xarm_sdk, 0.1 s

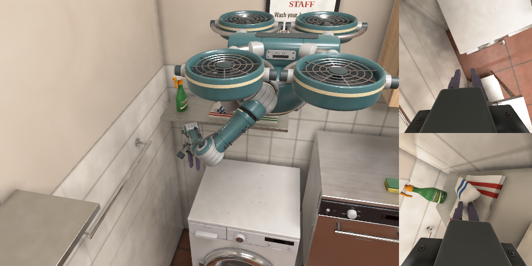R 209 -422 1357, 83 -27 -48, -55 -29 -79, 12. L 298 93 1292, 6 -18 -98, -95 30 -11, 24. Camera -40 1141 2225, 23 -79 -56, -97 -25 -5
right.set_servo_cartesian([209.0, -422.2, 1356.6, -121.5, -22.9, -94.4])
right.set_gripper_position(128)
left.set_servo_cartesian([298.4, 92.6, 1292.4, -173.8, -8.7, -108.5])
left.set_gripper_position(259)

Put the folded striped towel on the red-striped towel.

right.set_servo_cartesian([208.5, -414.6, 1353.7, -121.6, -20.8, -94.4])
right.set_gripper_position(114)
